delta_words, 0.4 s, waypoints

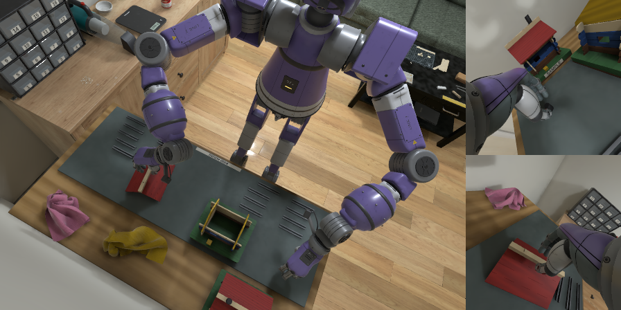R -203 890 392, -7 100 2, -96 -7 28, 24, tips 15 27 124, 23 66 125, 6 66 125, -10 40 66. L 281 924 93, -5 100 -5, 66 8 74, 27, tips 15 -26 124, 24 -68 125, 7 -68 126, -10 -40 66. Base. Camera 970, 9 88 46, 99 -11 0

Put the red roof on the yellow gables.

R left 1 down 11 near 2 ccw 1 close 10t500505500i500495500m500495500r500500500 L up 1t500500500i500500500m500500500r500500499 B500500500
